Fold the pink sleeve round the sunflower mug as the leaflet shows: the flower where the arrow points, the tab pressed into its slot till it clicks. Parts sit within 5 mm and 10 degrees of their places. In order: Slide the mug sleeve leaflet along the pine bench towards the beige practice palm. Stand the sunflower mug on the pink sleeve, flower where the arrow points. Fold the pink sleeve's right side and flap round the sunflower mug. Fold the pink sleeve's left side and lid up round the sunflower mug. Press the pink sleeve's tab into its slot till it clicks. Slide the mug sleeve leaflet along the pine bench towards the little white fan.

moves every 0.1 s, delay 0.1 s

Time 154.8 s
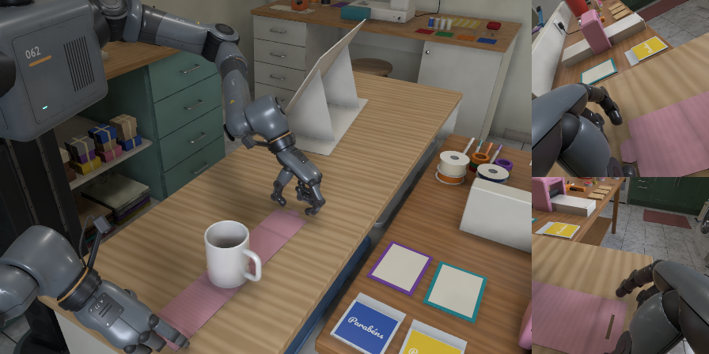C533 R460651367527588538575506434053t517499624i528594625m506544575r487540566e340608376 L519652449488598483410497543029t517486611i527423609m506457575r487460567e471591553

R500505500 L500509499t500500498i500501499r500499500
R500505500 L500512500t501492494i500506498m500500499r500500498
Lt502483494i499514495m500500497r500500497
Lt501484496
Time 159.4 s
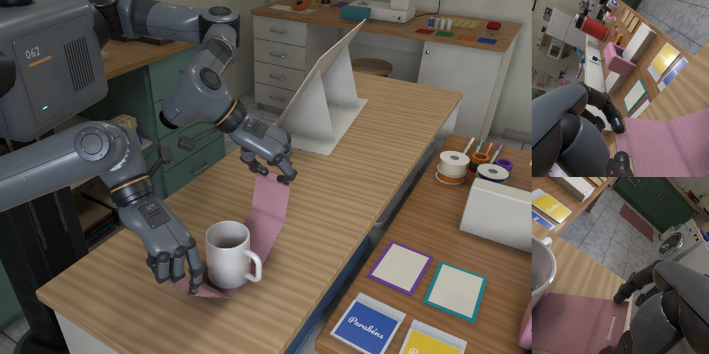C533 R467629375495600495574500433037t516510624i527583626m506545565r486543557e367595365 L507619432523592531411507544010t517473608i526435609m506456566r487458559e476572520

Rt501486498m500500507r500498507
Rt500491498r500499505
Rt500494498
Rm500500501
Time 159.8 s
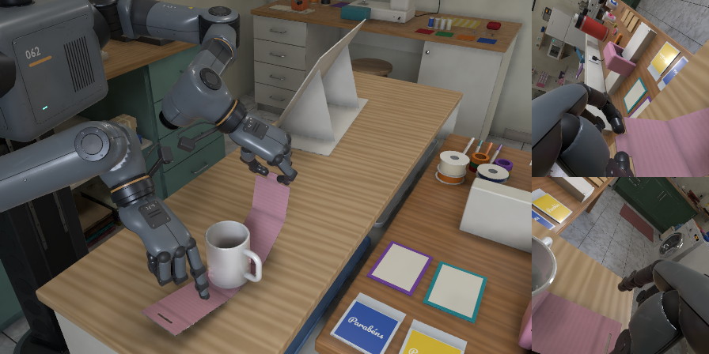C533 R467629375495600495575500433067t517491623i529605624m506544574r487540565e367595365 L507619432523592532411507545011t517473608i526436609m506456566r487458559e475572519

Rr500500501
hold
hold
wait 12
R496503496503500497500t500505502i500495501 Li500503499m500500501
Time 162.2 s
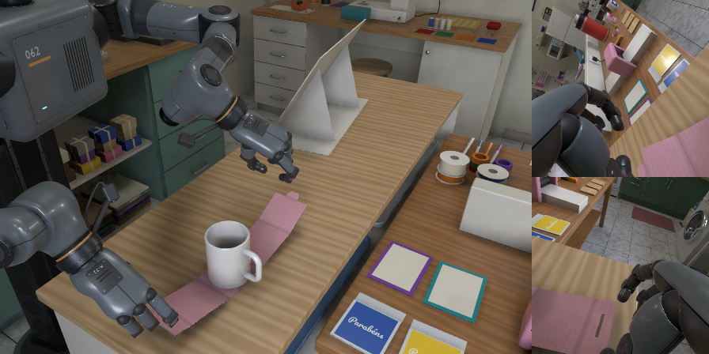C533 R458640365520594529573506432034t517510615i527578611m506544575r487540567e341601371 L507617432521593529411506544018t517478608i526430609m506456569r487459561e476572520

R494529492t500500501i500499499 L496504495483500512500m500500504e502510519
R502526502501500499500t500505500i499494498m500500498r500500498 L495505494481500514500e501514521
R508519509501500498500t500501499i500499500m500500501r500501500 L495507494481500514500r500500501e500516521
R511506514503500497500i500501501m500500501r500501500 L494510493481500513500
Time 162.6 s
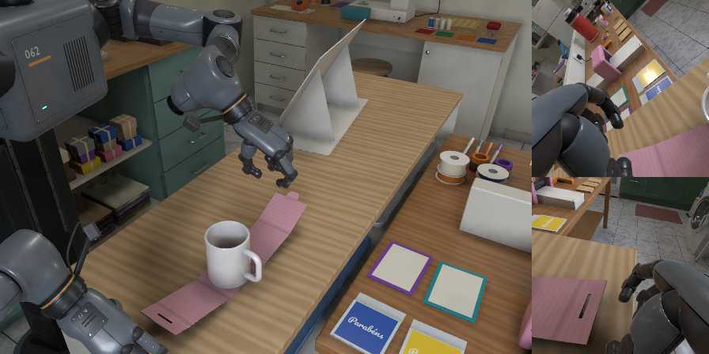C533 R455652362525590536572507431028t517515610i527576608m506544575r487540567e337607376 L504620428505600507410502543020t517479608i526428609m506456574r487460566e476577528

R511493516506498494500m500500501r500500501 L492514492481499513500
R509478514509496491500t500499500 L492515491481499513500
R507467511508493489500 L492515490481500513500
R509462513502491490500e501502501 L491516490481500513500
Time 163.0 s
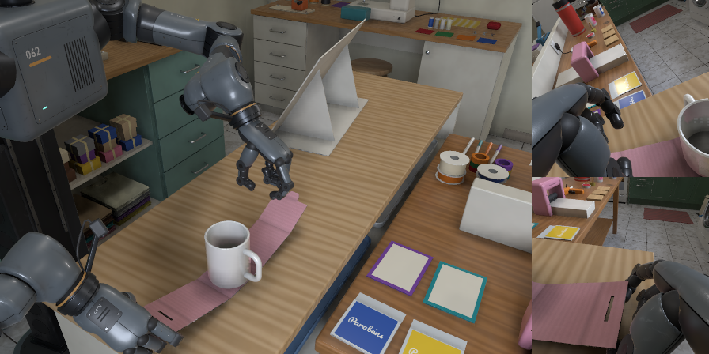C533 R460649368532584544575507434028t517516608i527577609m506544575r487540567e339610378 L501625424486597479410496543020t517479608i526428609m506456575r487460567e475586536

R513463518495490492500e507499497 L490518489481499513500
R518468523489490494500e512495492 L487520485483499512500
R520474526485490496500e515492489 L485521481485500510500
R521479527483491496500e517493490 L487516483490500506500
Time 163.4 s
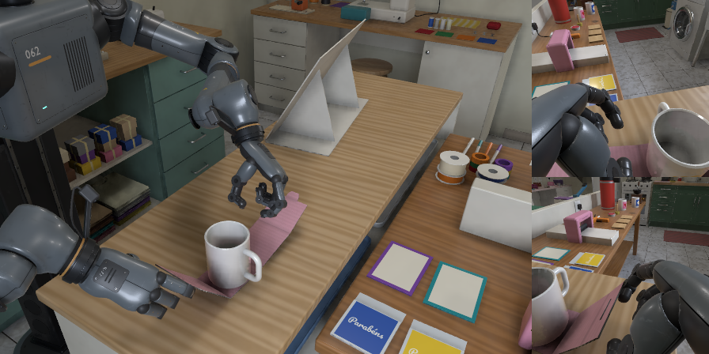C533 R466634376535582545584494445028t517516608i527577609m506544575r487540567e341609376 L496632418469583454411491544020t517479608i526428609m506456575r487460567e470598540

R520484526482492495500e517496492 L491509487495500503500
R516490522485494495500 L495504492
R511494516490496497500 L497502496
R506497509495498498500
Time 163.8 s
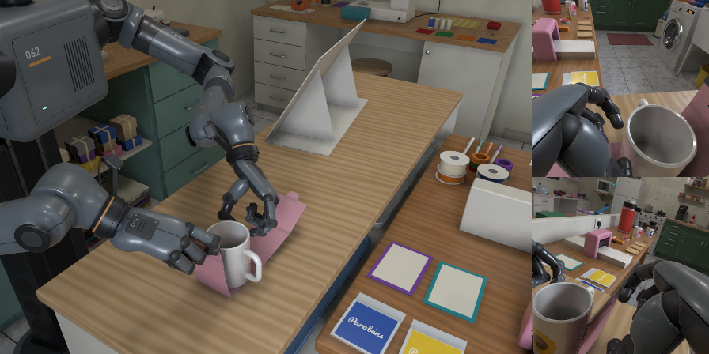C533 R474627386536589527588476459028t517516608i527577609m506544575r487540567e348607373 L491637411464576446412490546020t517479608i526428609m506456575r487460567e468604537

hold
hold
hold
R502501503498498499500
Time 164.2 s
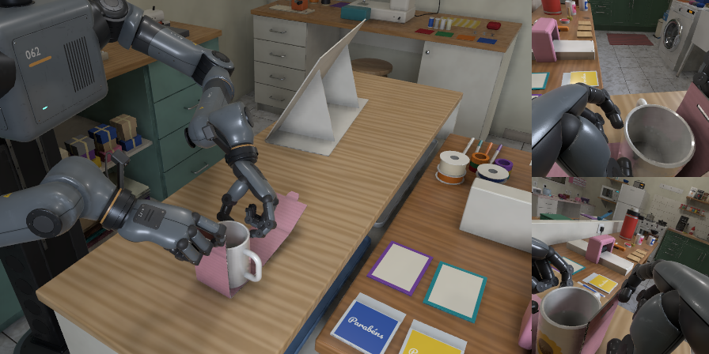C533 R476626388538590524589473462028t517516608i527577609m506544575r487540567e349607372 L491637411464576446411490545020t517479608i526428609m506456575r487460567e468604537

R505501506496497497500
R508502509494494495500
R510504510492492494500
R509506509490491495500e505494496
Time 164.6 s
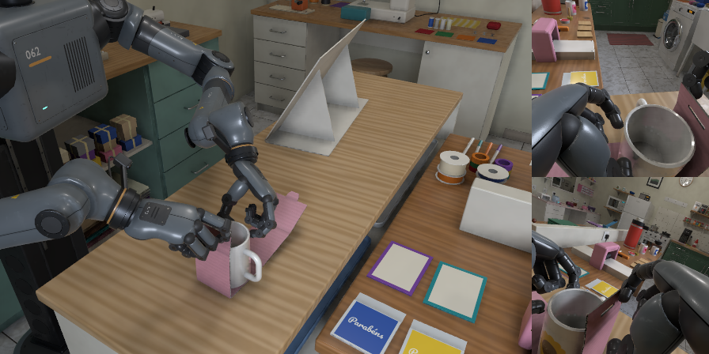C533 R478627391541589520589466470028t517516608i527577609m506544575r487540567e350608372 L491637411464576446411490545020t517479608i526428609m506456575r487460567e468604537

R507508508489490498500e507483489
R505509506487494503500e511480487
R503508503486500506500e514484490
R500506502487506507500e514495496
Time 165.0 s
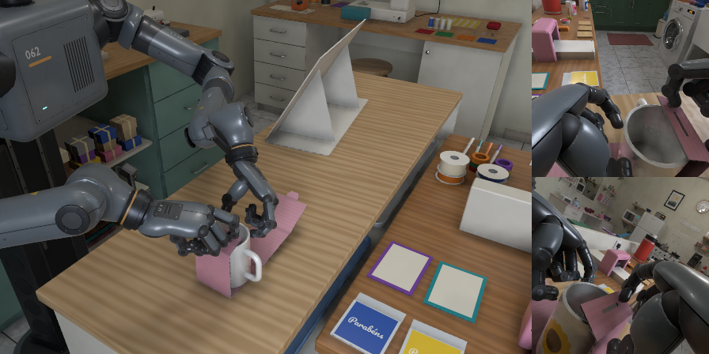C533 R481631393539592508592462486028t517516608i527577609m506544575r487540567e354603369 L491637411464576446411490545021t517479608i526428609m506456575r487460567e468604537

R498504501489510506500i500501500
R497502500493514504500
R496501499497516502500
R496501498499517501500
